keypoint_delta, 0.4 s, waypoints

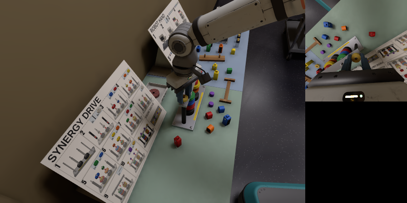R 54 473 442, 0 100 0, -79 0 -61, 27. Camera 638, -9 73 67, 99 12 0

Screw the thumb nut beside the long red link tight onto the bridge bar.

R499509500483500474519499523
